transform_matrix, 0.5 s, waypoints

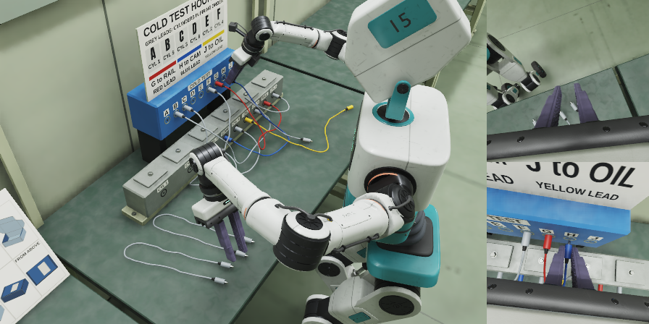R 603 -351 222, 44 -15 -88, -31 -95 0, 14. L 371 347 200, -32 19 -93, 50 87 0, 27. Base. Camera 185 977 1103, 19 -71 -68, -96 -28 1
right matrix: 0.843 -0.306 0.443 0.603 -0.269 -0.952 -0.145 -0.351 0.466 0.003 -0.885 0.222; gripper: 0.014
left matrix: -0.805 0.497 -0.323 0.371 0.460 0.868 0.187 0.347 0.374 0.002 -0.928 0.200; gripper: 0.027
base: 0.000 0.000 0.000

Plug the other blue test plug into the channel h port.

right matrix: 0.841 -0.307 0.446 0.611 -0.270 -0.952 -0.147 -0.354 0.469 0.003 -0.883 0.223; gripper: 0.000
